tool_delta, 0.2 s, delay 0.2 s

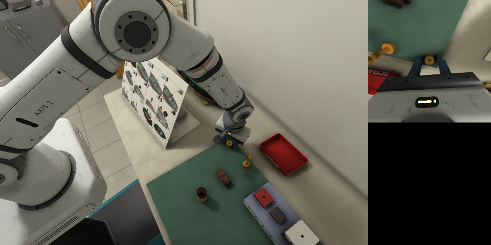R 113 651 341, 0 100 0, -79 -1 62, 40. Base. Camera 675, -8 82 57, 99 10 0

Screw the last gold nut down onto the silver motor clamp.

R501500500500500500473 B500500500
